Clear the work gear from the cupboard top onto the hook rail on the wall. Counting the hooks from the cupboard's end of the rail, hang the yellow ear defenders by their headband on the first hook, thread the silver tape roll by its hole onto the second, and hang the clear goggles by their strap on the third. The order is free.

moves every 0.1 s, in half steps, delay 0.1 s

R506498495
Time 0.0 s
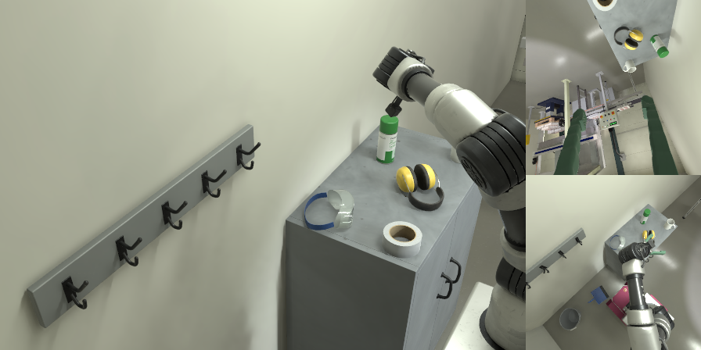C536 R600674560556560558432493573096e594631437

hold
R503496497
R506498502502498499500
R508498509503498497500
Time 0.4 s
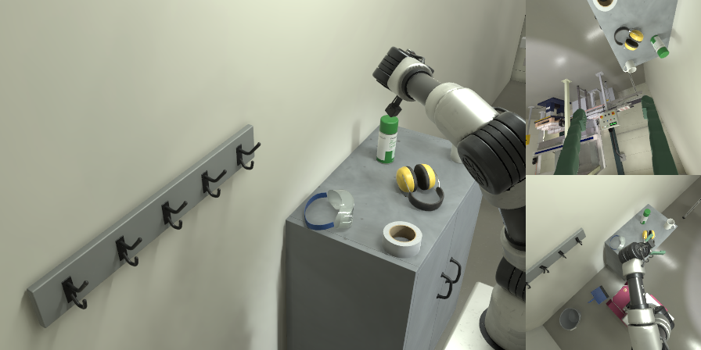C536 R600674560556559558432493573096e594631437

R507500512502498494500
R507502519502498494500
R509504526502496492500
R510506530502494492500
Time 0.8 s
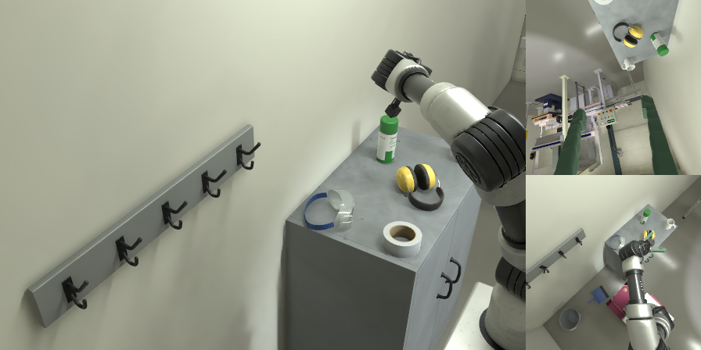C536 R601675566558556560430496571096e591632441

R511508534502494492500
R512510539503494490500
R513514543501492488500
R514518546499492487500
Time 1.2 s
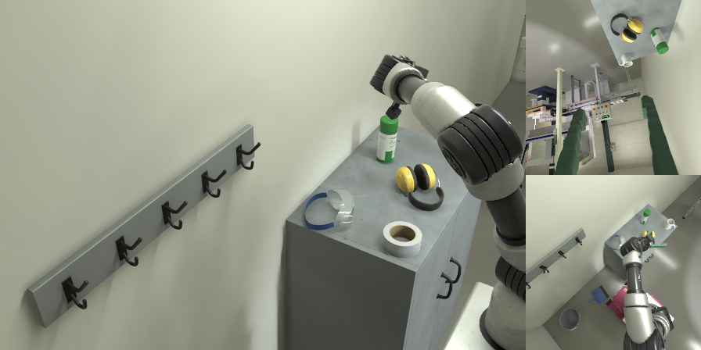C536 R603678575559551562427501568096e587633447

R517522551499492489500
R519526556499490489500e459522571
R521532558497488489500e464522573
R523536559496486491500e465524577
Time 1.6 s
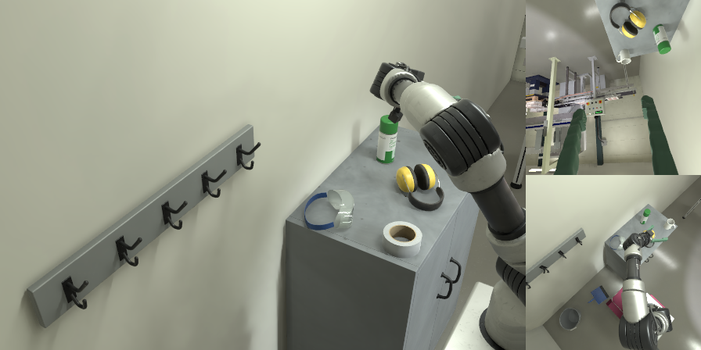C536 R606684586560547565424508564096e583635455

R525542559495486490500e467526580
R526548560493486490500e470528583
R530556563492486491500e475530586
R533562559492486493500e483528589
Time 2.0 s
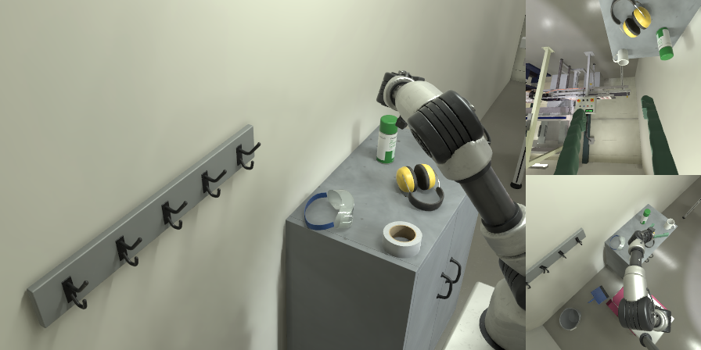C536 R612696602557546568419519556096e580638472

R534566556489484495500
R535570552488484499500
R536576548487484501500e502528588
R539580545485484500500e512526589
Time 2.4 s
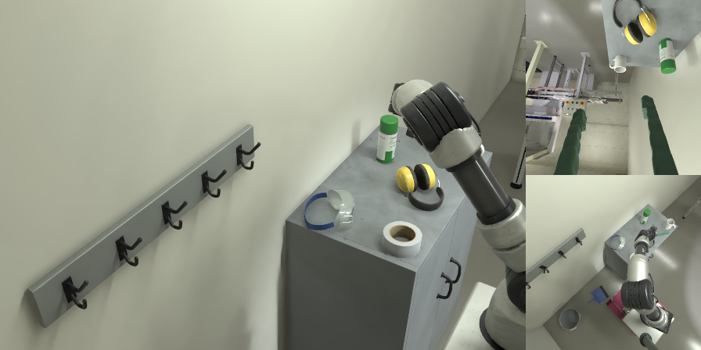C536 R618712614552551569415526545096e581641487

R539582538485484502500e517526586
R538584534486484506500e522526583
R538584528487484509500e527526581
R537584523487484509500e532526578
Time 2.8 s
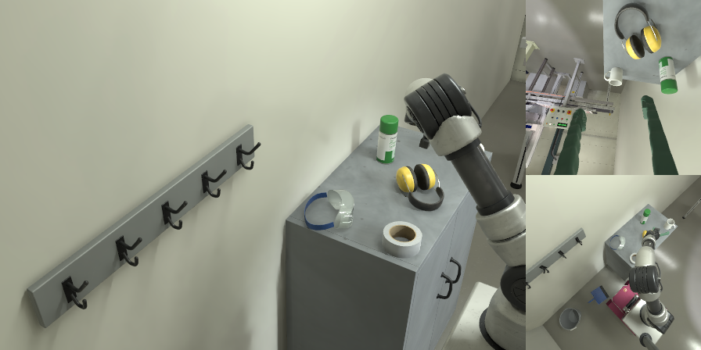C536 R625728622544559568410528534096e585643499

R533580516487486511500
R530576511487486511500
R527572508488486513500
R524570503490488514500
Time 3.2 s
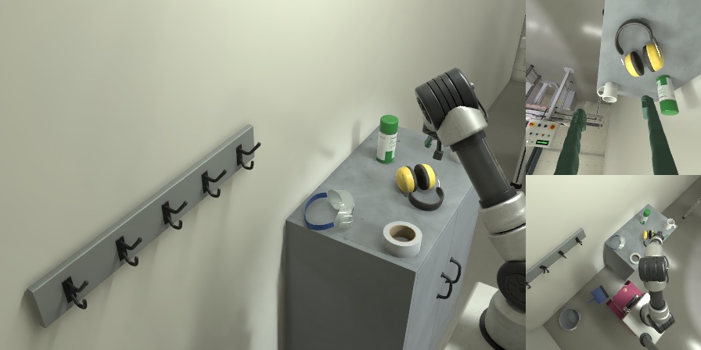C536 R632747626532569565405524521096e596647515

R523566500490490514500
R520558497492490514500
R518552495493490517500
R514546494494490515500
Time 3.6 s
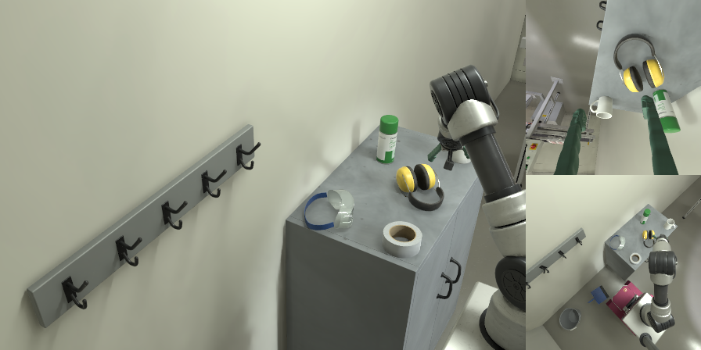C536 R636759626521575562402516514096e603649522

R510538493494492513500
R509534492494492513500e537518531
R509530492496494513500e532518528
R507526492497496512500
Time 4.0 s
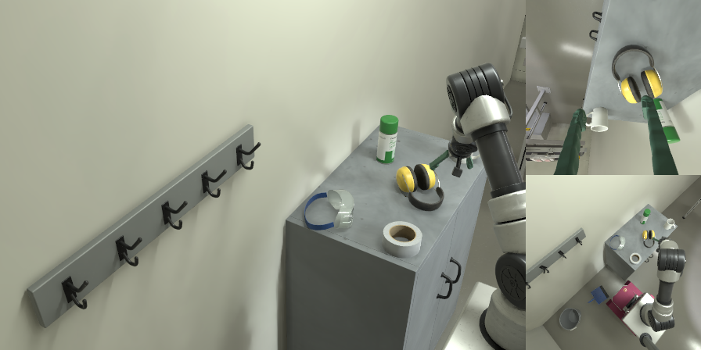C536 R638767626510579560401507508096e613650527

R504520493497496510500
R504514495498496506500
R504512493498496506500
R504508495
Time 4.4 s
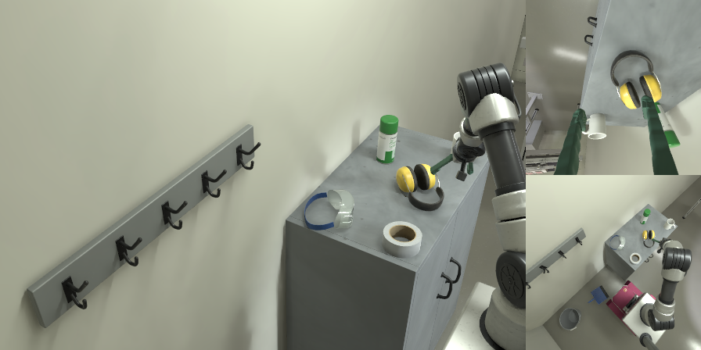C536 R638771625504581559400501505096e619651530

hold
R501502496
hold
hold
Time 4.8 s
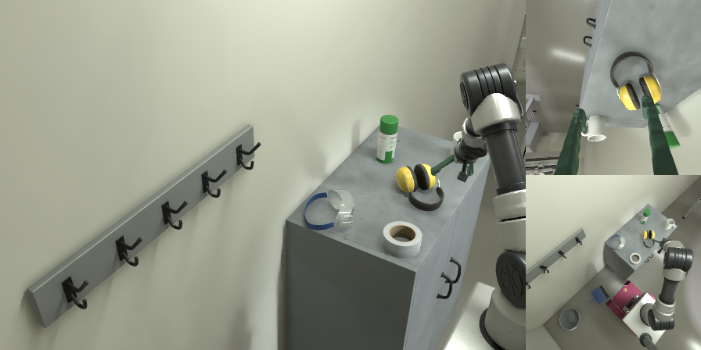C536 R638772625503581559400500505096e621651530

hold
hold
R501500496
R502500494
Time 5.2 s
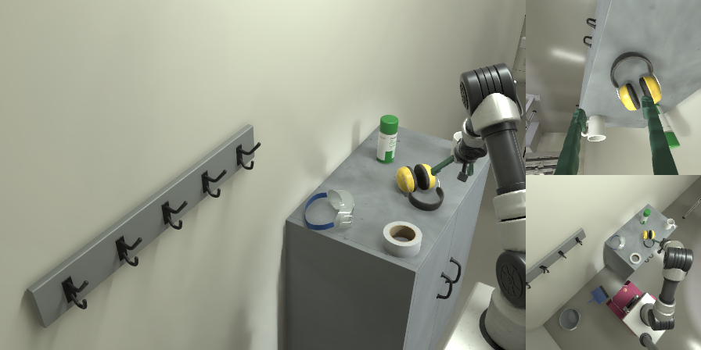C536 R638772625503581559400500505096e621651530

R504500493
hold
hold
R502518501500500500490
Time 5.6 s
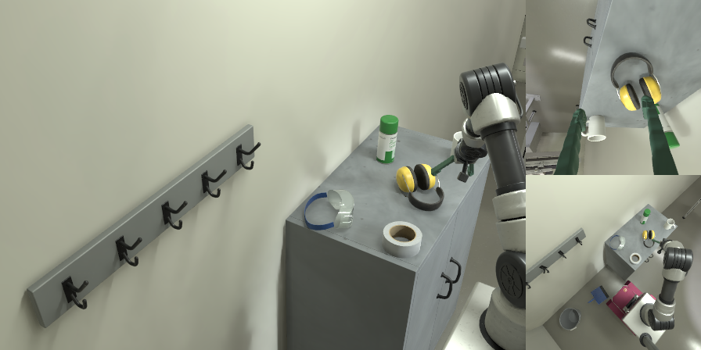C536 R639772625503581559400500505096e621651530

R500536506500500500472
R498556514
R496568520502500501478
R499576518
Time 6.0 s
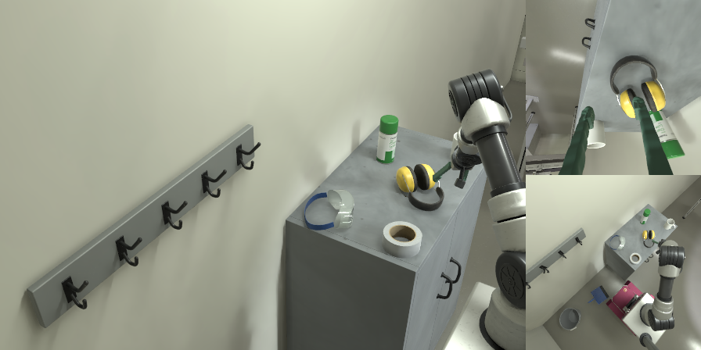C536 R638783628502581559400500505054e615661537

R498574520500502500490
R501562519
R502552515
R502542513
